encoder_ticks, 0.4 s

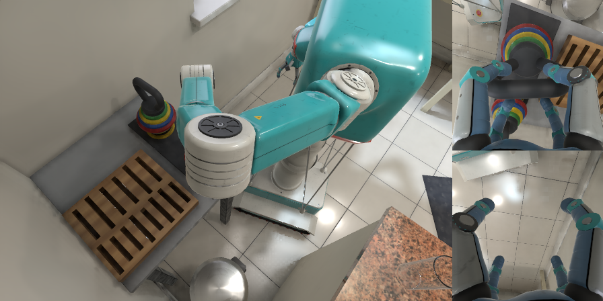R joints -15 53 -42 119 25 -70 106, 152 -333 667, 0 0 -100, 53 -85 0, 109, tips 0 -61 123, 61 0 123, 0 62 124, -61 0 123. L joints 103 80 -112 132 -86 62 -164, 340 300 985, 0 0 -100, -64 77 0, 57, tips 0 36 123, 36 0 123, 0 -35 123, -35 0 123. Torso joints 487. Base. Camera 147 685 1670, 14 -45 -88, -94 -33 2
1874,2649,1567,3405,2330,1255,3250,109,0,-61,123,61,0,123,0,62,124,-61,0,123,3223,2962,774,3547,1072,2758,177,57,0,36,123,36,0,123,0,-35,123,-35,0,123,487,0,0,2048

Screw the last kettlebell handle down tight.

1874,2650,1567,3407,2330,1253,3251,109,0,-61,123,61,0,123,0,61,124,-61,0,123,3287,2985,777,3550,1137,2795,196,58,0,35,123,36,0,123,0,-35,124,-35,0,123,486,0,0,2048
